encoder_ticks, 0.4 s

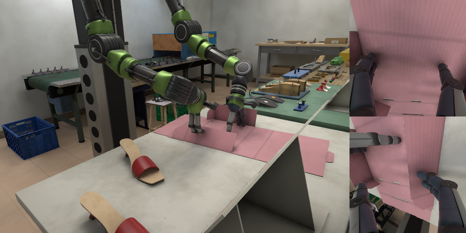R joints 0 10 66 66 -85 76, 499 -59 864, -1 43 -90, 2 -90 -43, 109, tips 0 -93 136, 12 28 147, -12 37 147. L joints -10 26 42 43 -67 84, 579 67 816, 0 0 -100, 2 -100 0, 126, tips 0 75 145, 12 -74 147, -12 -74 147. Torso joints 779. Base. Camera 924 -817 1213, -56 76 -34, 81 58 -4
2044,2157,2800,2796,1080,2918,109,0,-93,136,12,28,147,-12,37,147,1940,2346,2527,2540,1290,3000,126,0,75,145,12,-74,147,-12,-74,147,779,0,0,2048

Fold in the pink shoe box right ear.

2043,2159,2797,2796,1080,2917,110,0,-93,136,12,29,150,-12,37,147,1941,2351,2511,2547,1297,2989,118,0,74,146,12,-70,148,-12,-70,148,779,0,0,2048
